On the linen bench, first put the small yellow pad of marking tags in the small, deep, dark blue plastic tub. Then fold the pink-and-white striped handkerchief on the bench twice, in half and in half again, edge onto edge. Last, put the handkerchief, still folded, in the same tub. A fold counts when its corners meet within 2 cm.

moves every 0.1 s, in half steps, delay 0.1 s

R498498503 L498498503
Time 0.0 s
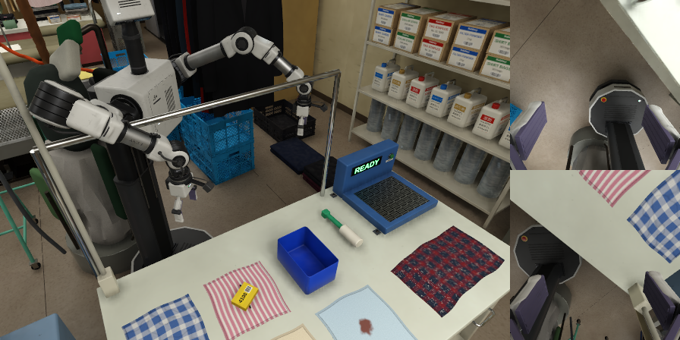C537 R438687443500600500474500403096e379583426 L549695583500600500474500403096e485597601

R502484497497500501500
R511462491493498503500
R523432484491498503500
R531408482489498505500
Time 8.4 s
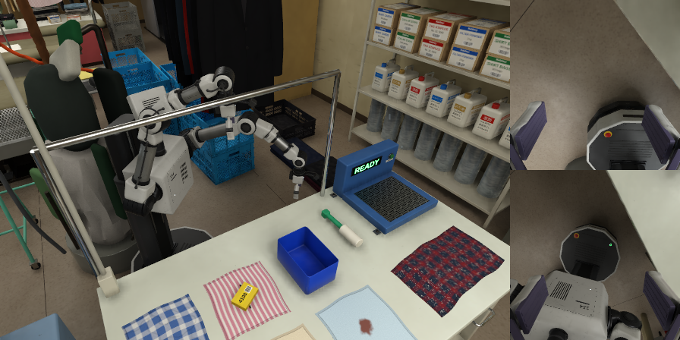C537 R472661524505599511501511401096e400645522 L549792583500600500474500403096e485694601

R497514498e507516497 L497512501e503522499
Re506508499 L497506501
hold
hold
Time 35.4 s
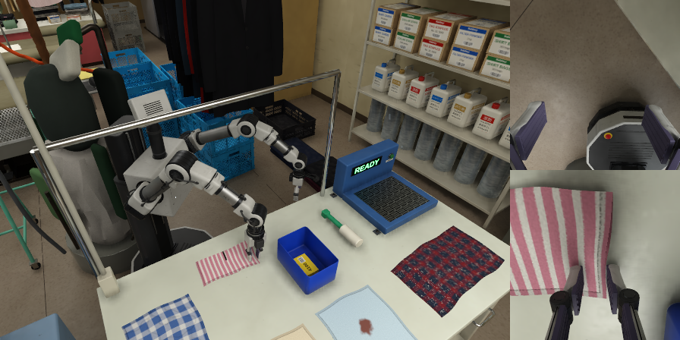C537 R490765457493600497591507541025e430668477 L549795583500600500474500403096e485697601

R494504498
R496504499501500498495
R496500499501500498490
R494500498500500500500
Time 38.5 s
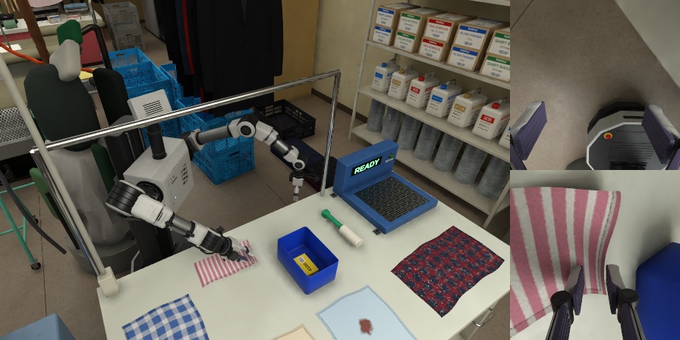C537 R484762454557578526571437531027e392669441 L549795583500600500474500403096e485697601

R467476514483498532511
R451492515484498535500
R442502514484498535513
R438506516483498537500
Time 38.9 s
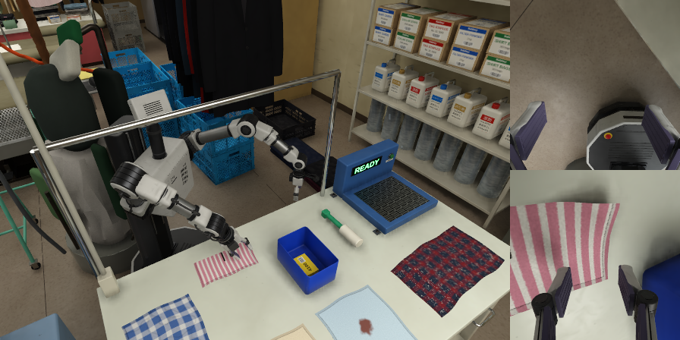C537 R479756457539590518582457538050e394660453 L549795583500600500474500403096e485697601

R438506516484498535513
R437506518483498537500
R440506517484496535508
R449506514487498530500
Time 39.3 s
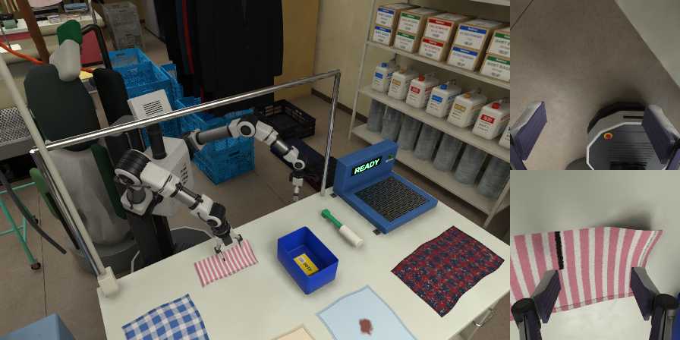C537 R467758459517598508589482542073e396655462 L549795583500600500474500403096e485697601

R459504511489498524500
R474502507
hold
hold
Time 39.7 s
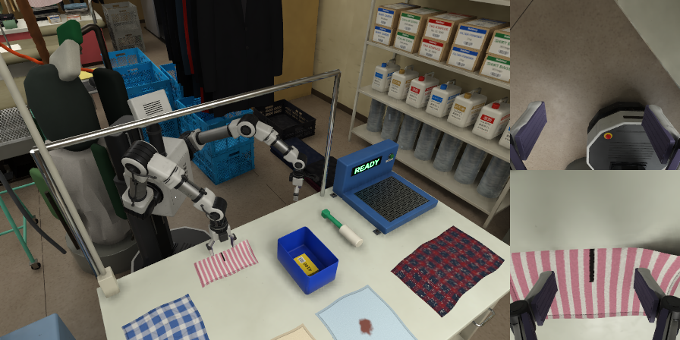C537 R459759462501600500590499544080e399653470 L549795583500600500474500403096e485697601

R499500502502500501500
hold
hold
R496512502500502500500
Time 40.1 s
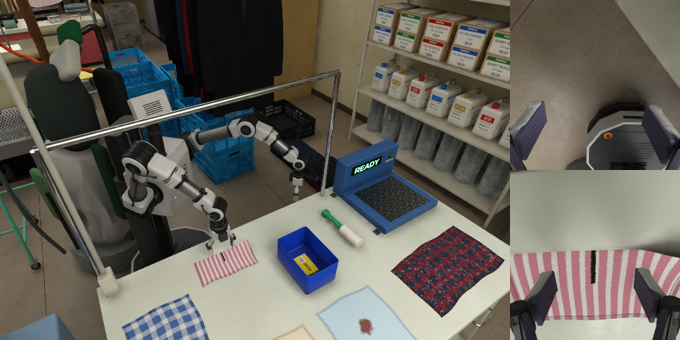C537 R459759462500600500590500544080e399653470 L549795583500600500474500403096e485697601

R495526504500506500500
R496536502
R499534502
R497526501
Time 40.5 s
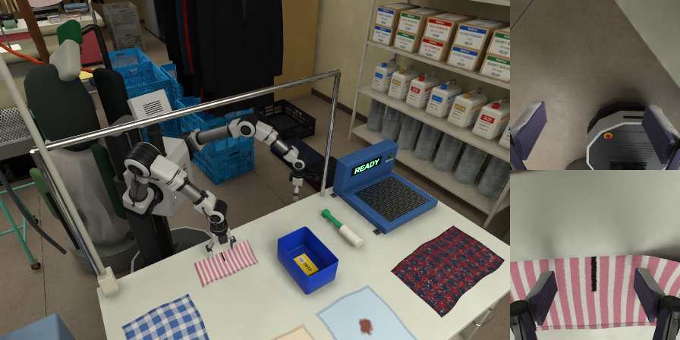C537 R459763462500600501591500542080e402654469 L549795583500600500474500403096e485697601

R497516501498500499495
R498506499
R501500498500500500489
R502498497
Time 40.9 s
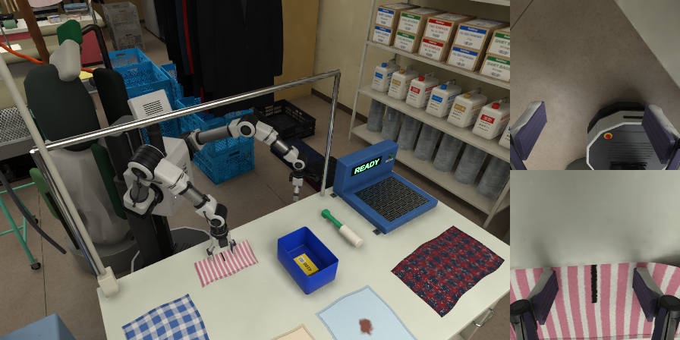C537 R459767462500600500591500542076e404656468 L549795583500600500474500403096e485697601

R501500496500500500490
R501498496500500500490
R499500497500500500490
R501500496
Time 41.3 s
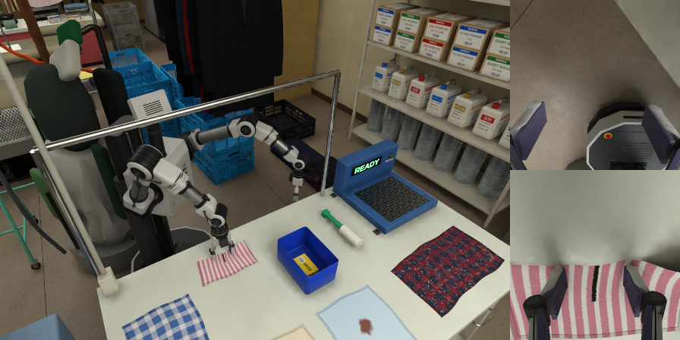C537 R459766461500600500591500542060e403656467 L549795583500600500474500403096e485697601

R501500496500500500494
R501500496
R501500496500500500492
R501500496
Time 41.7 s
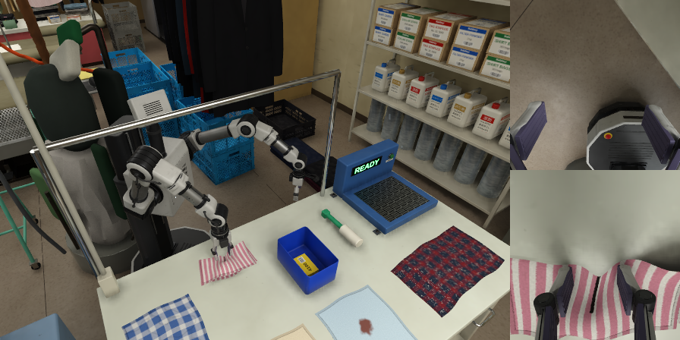C537 R460765460500600500591500542047e403656467 L549795583500600500474500403096e485697601

R501500496500500500493
R501500496
R501500496500500500505
R498494499
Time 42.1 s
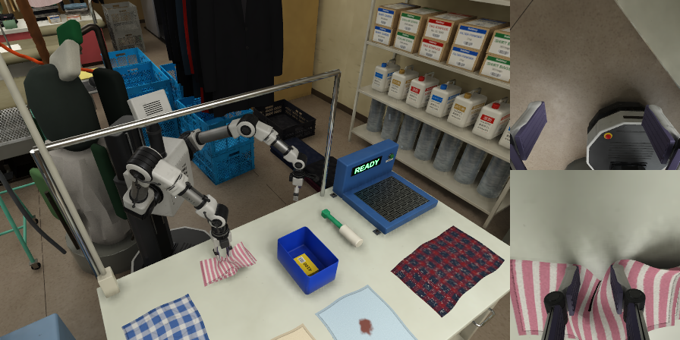C537 R460765459500600500591500542033e403656466 L549795583500600500474500403096e485697601

R496484502500500500515
R496468502
R499454497500500500508
R508452481
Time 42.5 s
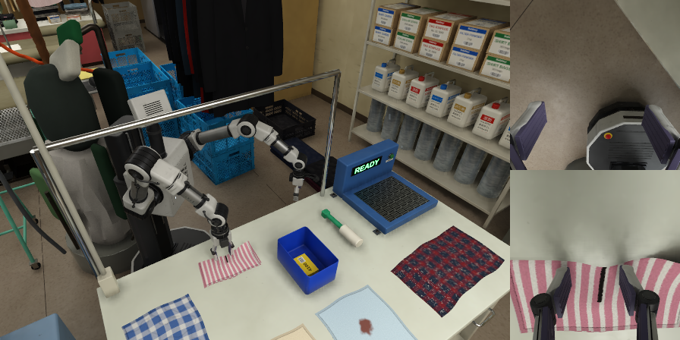C537 R460763459500600500591500542052e401655466 L549795583500600500474500403096e485697601

R516460465
R521476454
R521492454
R513498470
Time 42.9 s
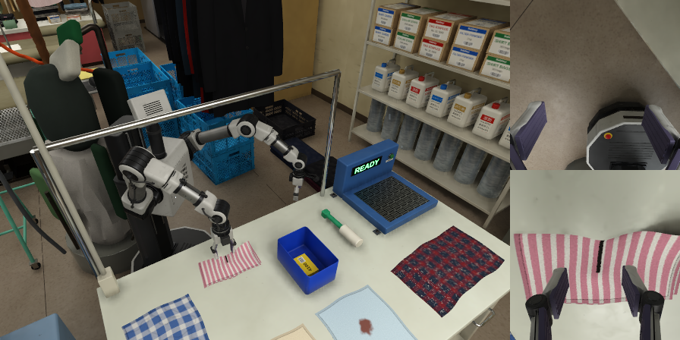C537 R463755453500600501591500542057e398655463 L549795583500600500474500403096e485697601

hold
R497498501
hold
hold
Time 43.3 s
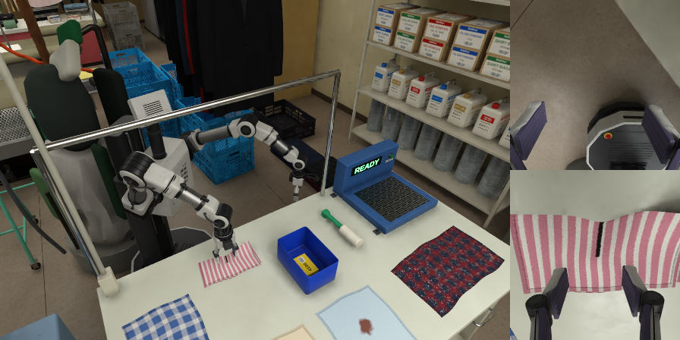C537 R465755449500600501591500542057e399657461 L549795583500600500474500403096e485697601

R495506518500492500510
R490516537500484500519
R486528549498480499500
R485538548500482500500
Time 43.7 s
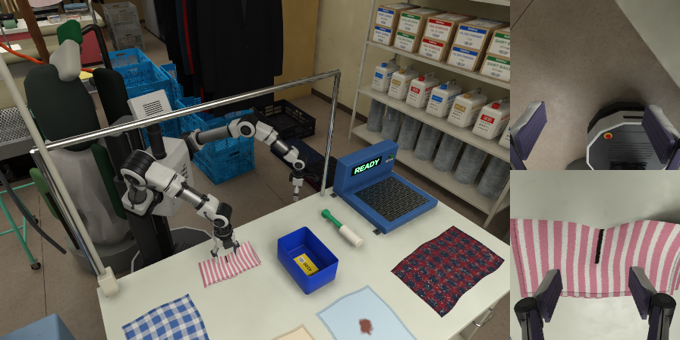C537 R464756452500600501589500546077e400656463 L549795583500600500474500403096e485697601

R489542531500486500500
R494538513
R498532503501496498500
R497524501501498498495
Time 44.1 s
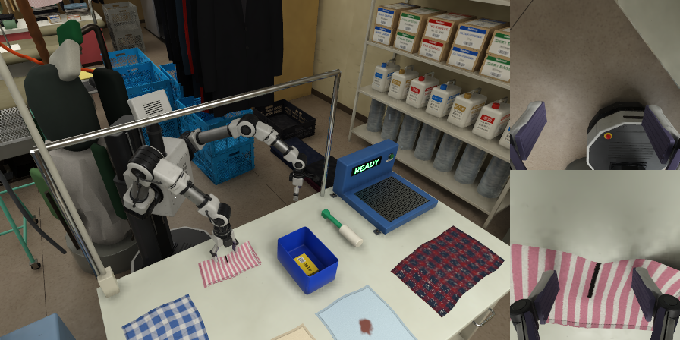C537 R462764458500600500584500555076e404656467 L549795583500600500474500403096e485697601

R499510497
R503500495500500500489
R506502492
R506502492500500500490
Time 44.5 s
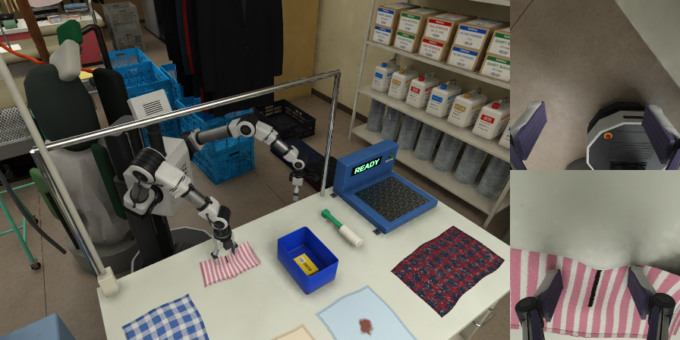C537 R462766458500600500583500555066e406657465 L549795583500600500474500403096e485697601

R504502491500500500490
R504502491500500500490
R503504492500500500505
R501506496500500500509
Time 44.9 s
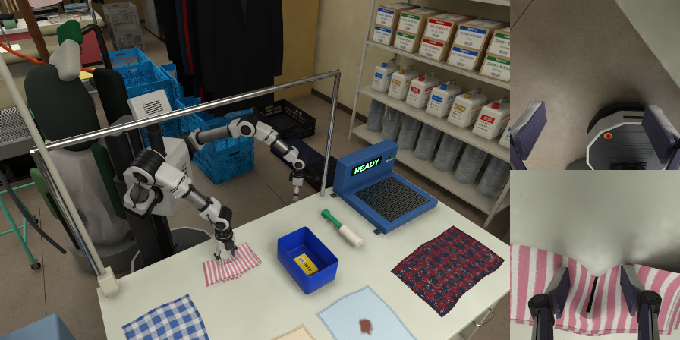C537 R464766456500600500583500556049e406658464 L549795583500600500474500403096e485697601

hold
R497502501500500500497
hold
hold
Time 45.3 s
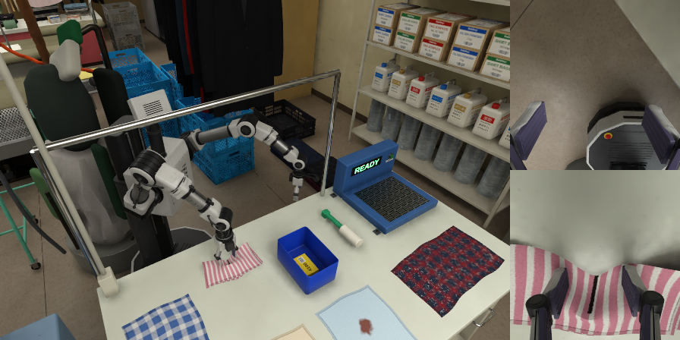C537 R464766456500600500583500556056e406658464 L549795583500600500474500403096e485697601

hold
R498504503500500500507
R496506507500502500514
R493508510
R493504510500502500506
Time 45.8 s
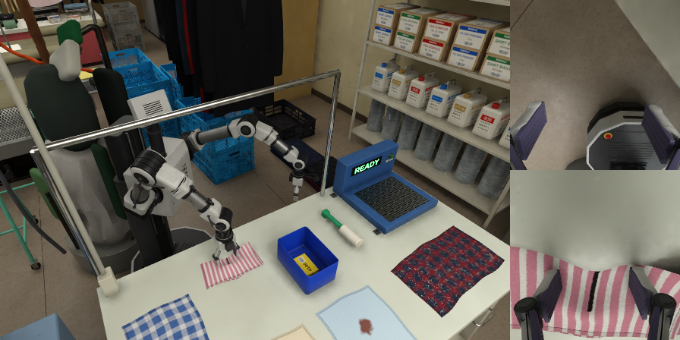C537 R464767456500600500583500555071e406658464 L549795583500600500474500403096e485697601

R493504510
R494504508500502500505
R493504510
R495502511500502500504
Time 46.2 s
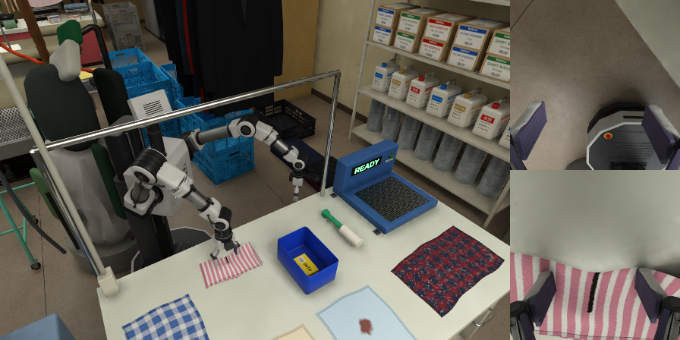C537 R463768458500600500584500554082e407658465 L549795583500600500474500403096e485697601

R495504511
R496502509500502500504
R494502508
R494500508500502500500
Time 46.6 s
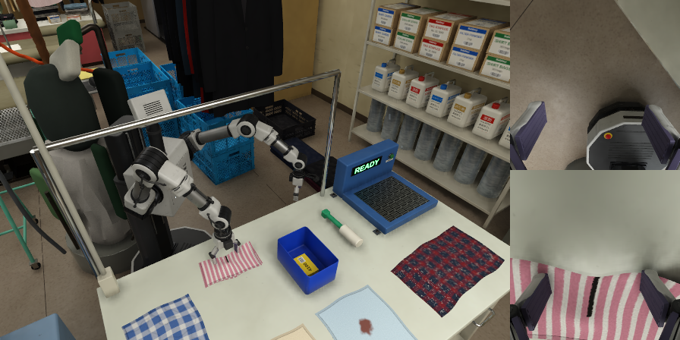C537 R462768460500600500585500553090e407657467 L549795583500600500474500403096e485697601

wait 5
R497500501
R497502501
hold
hold
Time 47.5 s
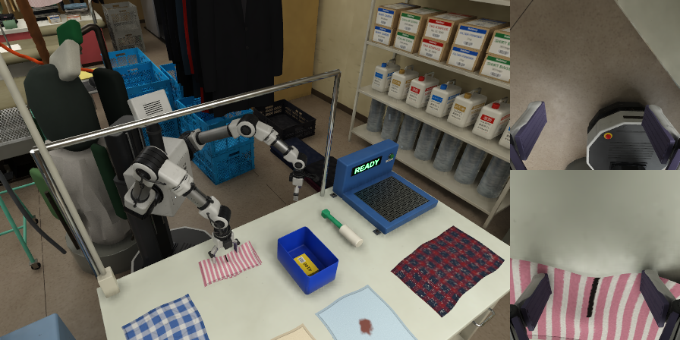C537 R462768461500600500585500553091e407657468 L549795583500600500474500403096e485697601

R497488501
R497476501500504500497
R499466502500524500500
R499464502500548500496
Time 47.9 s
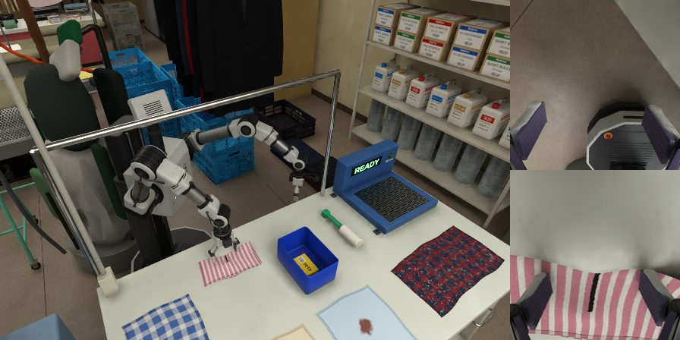C537 R461766461500600500586500551088e406656468 L549795583500600500474500403096e485697601

R499468502500578500500
R500476500500602500497
R498484499500618500500
R497490501500624500497
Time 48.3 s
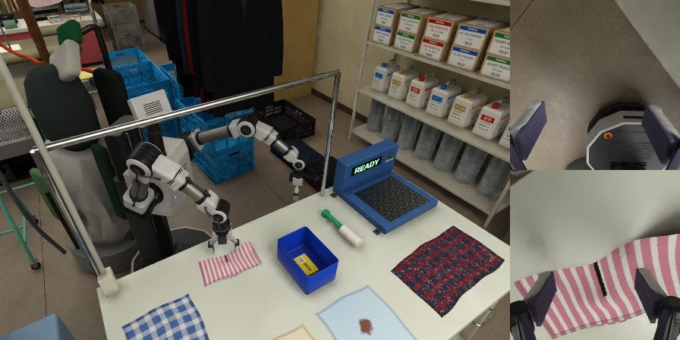C537 R462760461500600500600500496082e402654470 L549795583500600500474500403096e485697601

R497494501500626500500
R499494502500628500500
R499496502499626502497
R499496502499626502494
